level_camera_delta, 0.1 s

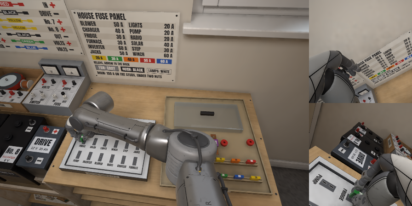R -316 653 381, -6 100 -2, -98 -6 17, 0, tips 17 41 134, 26 56 136, 8 59 135, -11 47 60. L -247 91 436, 0 100 0, -2 0 -100, 104, tips 9 10 133, 25 -112 135, 7 -113 135, -11 -113 131. Base. Camera 711, -2 76 65, 100 3 0

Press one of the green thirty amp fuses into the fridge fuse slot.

R500506500500500500500t498531486i495485493m498484492r500500500 L500500501 B500500500
